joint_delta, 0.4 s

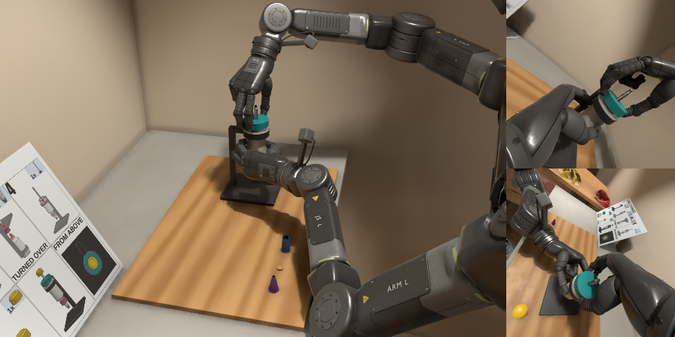R joints 104 39 -91 65 124 -75 -56, 589 -197 200, 0 0 -100, 19 98 0, 50, tips 14 15 124, 24 80 125, 6 79 125, -10 42 56, -22 42 51. L joints 47 -1 -61 84 -32 -43 151, 584 -191 139, 46 -88 -9, -89 -46 0, 38, tips 15 -20 124, 24 -73 125, 6 -73 125, -10 -43 56, -22 -41 51. Torso joints 227. Base. Camera 154 815 700, 35 -80 -49, -92 -40 -1

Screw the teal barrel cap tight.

R543552448614438622718485t502514498i499491499m500492498r500501499l500500500 L504501500507506494495486t504464487i498520495m500518493r500500500l501501501 T497 B500500500
